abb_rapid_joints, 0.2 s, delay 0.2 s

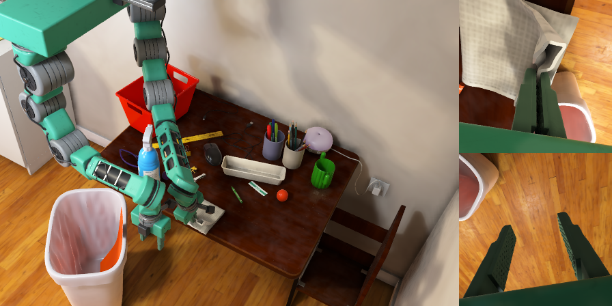R joints 11 -23 47 83 128 138 27, 402 -313 879, 0 0 -100, 100 0 0, 54. L joints -43 24 20 38 132 112 5, 418 -93 761, 1 27 -96, -4 -96 -27, 3. Torso joints 421. Base. Camera 966 -1025 2184, -30 64 -70, 87 49 7
T_ROB_R: MoveAbsJ [11.0,-22.6,47.2,83.0,127.8,137.8,26.6], vmax, fine, tool0;
T_ROB_R: g_MoveTo 54.2;
T_ROB_L: MoveAbsJ [-43.5,23.6,20.1,38.2,131.5,112.4,4.9], vmax, fine, tool0;
T_ROB_L: g_MoveTo 2.7;
Set_torso [421.2];
Set_base [0.0,0.0,0.0];

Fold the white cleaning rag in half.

T_ROB_R: MoveAbsJ [10.9,-22.6,47.2,83.1,127.7,137.7,26.7], vmax, fine, tool0;
T_ROB_L: MoveAbsJ [-43.0,20.4,23.3,41.6,132.1,114.7,2.6], vmax, fine, tool0;
T_ROB_L: g_MoveTo 14.9;
